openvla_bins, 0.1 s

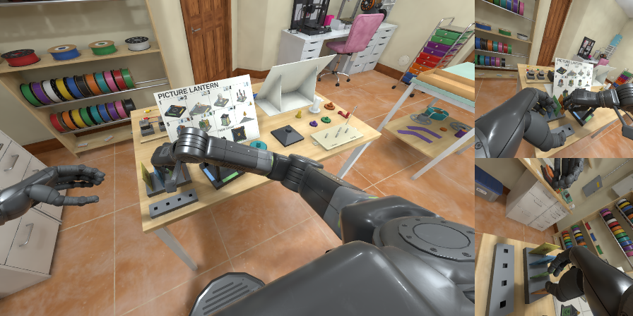R -223 41 594, -5 43 90, -97 -25 6, 15, tips 15 32 125, 23 61 125, 6 62 125, -10 40 66, -22 39 60. L -338 69 415, 78 20 59, 30 71 -64, 50, tips 15 -14 124, 21 -79 126, 4 -79 125, -12 -80 122, -28 -82 109. Base. Head -23 48. Camera 1467, 0 -67 -75

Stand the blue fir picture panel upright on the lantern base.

120 126 129 139 114 111 40 128 128 128 128 128 128 128 128 128 128 128 128 128 128 128 128 128 128 128 128 128 132 128 128 128 128 128 128 128 128 128 128 128 128 128 128 128 128 128 128 128 128
